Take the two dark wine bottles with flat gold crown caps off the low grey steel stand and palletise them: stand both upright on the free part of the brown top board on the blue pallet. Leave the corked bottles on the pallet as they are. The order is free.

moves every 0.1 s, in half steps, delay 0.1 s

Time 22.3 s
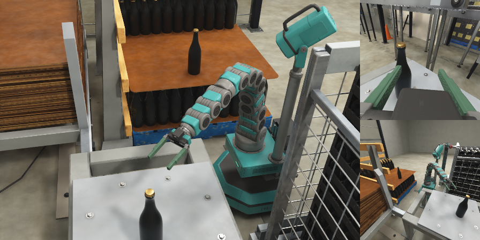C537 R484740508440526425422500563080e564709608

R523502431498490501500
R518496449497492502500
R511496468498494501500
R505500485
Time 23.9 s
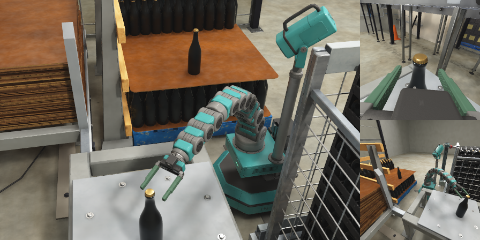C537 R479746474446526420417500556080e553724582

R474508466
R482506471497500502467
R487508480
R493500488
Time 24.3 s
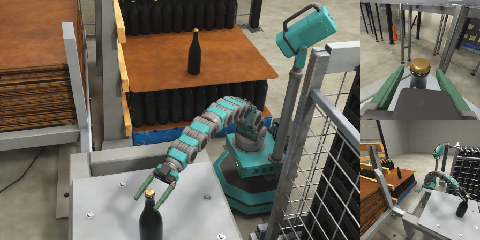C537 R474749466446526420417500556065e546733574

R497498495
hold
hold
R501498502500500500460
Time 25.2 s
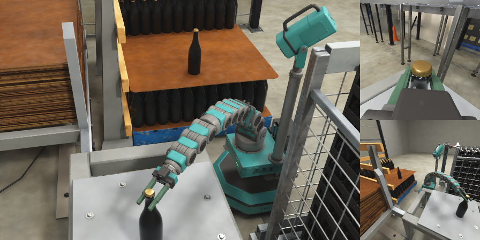C537 R473749464446525420417499556036e545736572

R499494503
R500486504
R503472505
R509452511
R515434521
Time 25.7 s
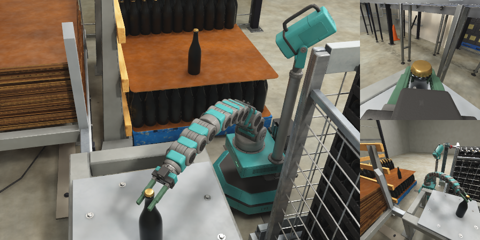C537 R473748464446526420417500556035e544735572

R521430530
R523444530
R520460525
R513478518
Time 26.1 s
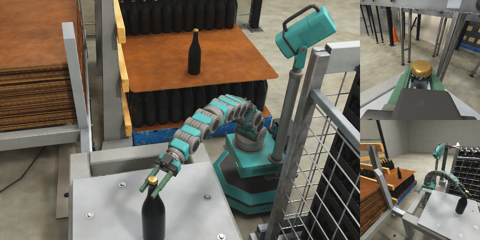C537 R476737470446525420417499556035e548728577

R505490508
R503488505
hold
hold
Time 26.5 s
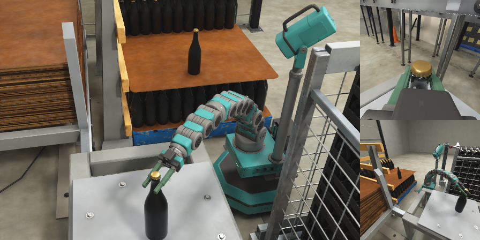C537 R478736471446525420417500556035e550725579

hold
hold
R502490503
R502488503
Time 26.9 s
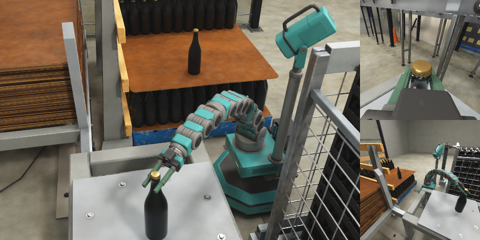C537 R478735472446525420417500556035e550725579

R502488503
hold
hold
R503490505
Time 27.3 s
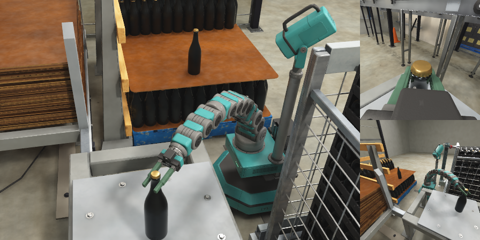C537 R478735472446525420417500556035e550725579

R500490514
R495490529500502500500
R492490545502504499500
R489490554502506499500
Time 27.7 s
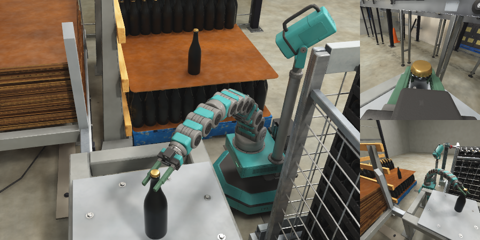C537 R477735474445524420417500556035e551723582

R484492566501506497500
R481494580501508497500
R480488593502510499500
R478490605502512499500
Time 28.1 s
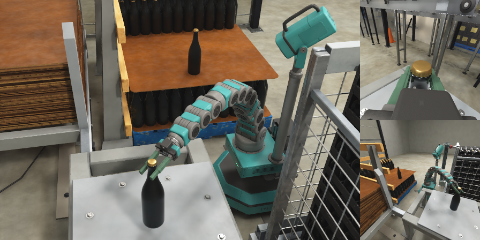C537 R474735486442524422420500560035e553717592

R476488616502514499500
R473490623501514497500
R471490628501516497500
R471492628501518497500
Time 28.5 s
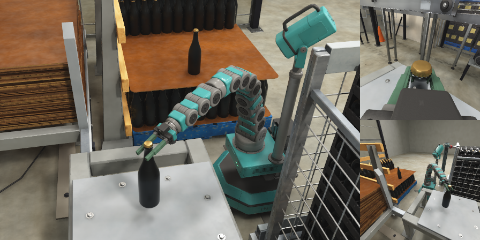C537 R468734513434524429426499568035e556709609

R471490628501518497500
R474494629499518498500
R475490631499520498500
R473494632501520497500
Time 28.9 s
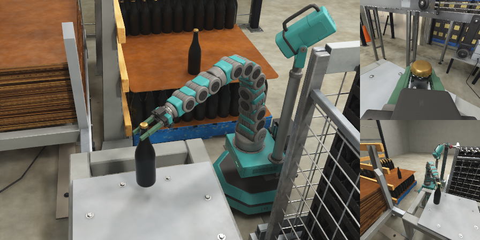C537 R463734538427524436434499575035e561705625

R475488631499520498500
R478494631499522498500
R478492631499522498500
R479490633499522498500
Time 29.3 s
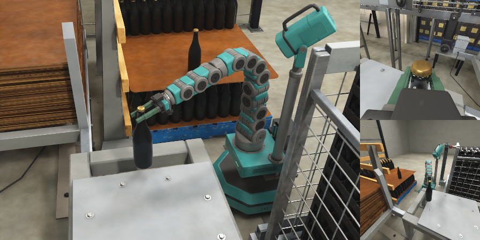C537 R457734570417524449447499585035e566702638

R482496634499524498500
R484494634499524498500
R486492633498524497500
R487494635499526498500
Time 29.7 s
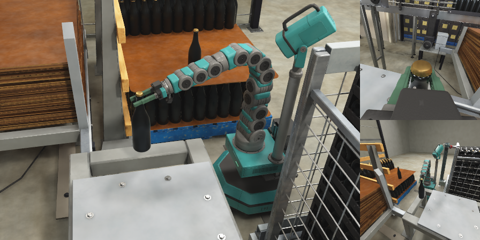C537 R453734599410525463462499592035e571701648

R488496637497526499500
R489496638497526499500
R491496637499526498500
R493494636499526498500
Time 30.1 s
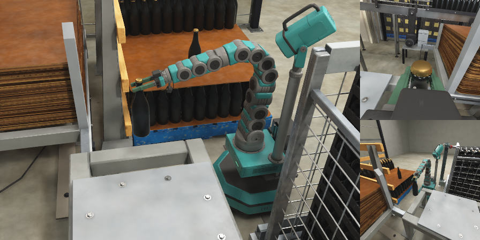C537 R450734629405524480479499598035e575701656

R494494635497526499500
R497494636497528499500
R502496635497528499500
R504496636497528499500
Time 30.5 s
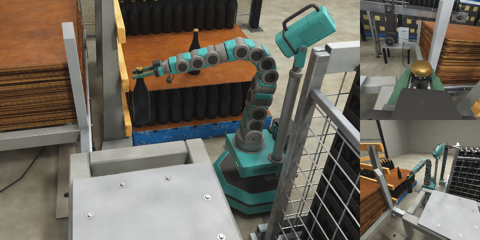C537 R449735658403525498497499600035e576701661

R507498637497526499500
R512496636497526499500
R515494634497528499500
R518494635498528501500
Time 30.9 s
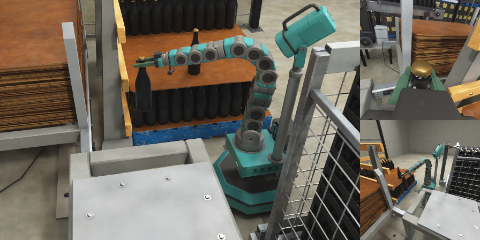C537 R450736684404525514514499599035e576701667

R520494636498526501500
R523494636497526499500
R526494632498526501500
R526498630498524501500
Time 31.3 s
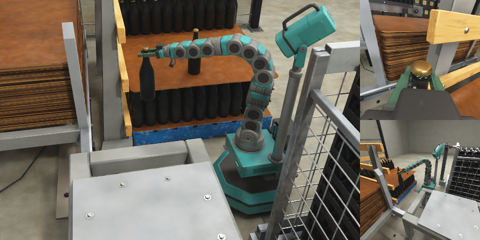C537 R454736717409525534534499594035e573701673

R529500630498524501500
R533496630498524501500
R537498628498524501500
R540496626498524501500
